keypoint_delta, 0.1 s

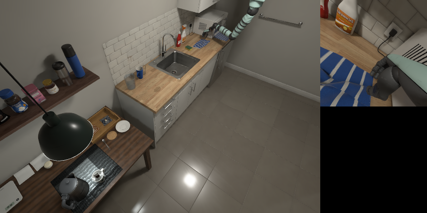R 687 1175 2401, -3 100 2, -71 -3 70, 28, tips 15 25 124, 22 68 126, 5 69 126, -13 68 122, -33 70 109. Base. Camera 1397, -1 77 64, 100 1 0

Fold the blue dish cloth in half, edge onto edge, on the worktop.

R470494468505500494499501501t500500500i500500500m500500500r500500500l500500500 B500500500
